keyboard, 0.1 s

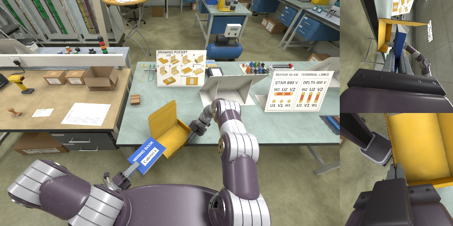R 124 796 449, -48 80 -36, -65 -5 75, 7. L -170 738 262, 65 -1 76, 0 -100 -1, 16. Base. Head 0 50. Camera 828, 0 77 64, 100 0 0

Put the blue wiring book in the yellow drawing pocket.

R> w1 x6 L> d19 f3 w18 e2 x15
